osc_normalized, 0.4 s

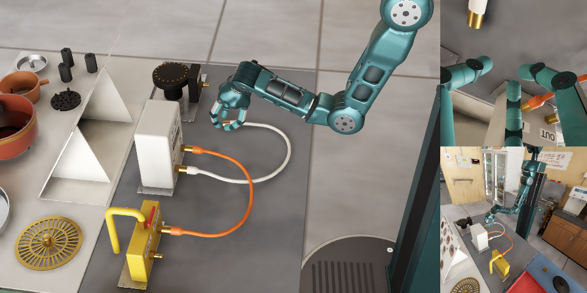R 492 -135 884, 31 0 -95, -1 100 0, 27, tips 0 -37 153, 13 7 153, -12 7 153. Base. Camera 363 1191 2070, 8 -72 -69, -100 -8 -3

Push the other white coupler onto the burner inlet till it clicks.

[-0.106, -0.233, -0.079, 0.000, 0.000, 0.000, 0.63, 0.000, 0.000, 0.000, 0.000, 0.000, 0.000, 0.000, 0.000, 0.000, 0.000, 0.000, 0.000]
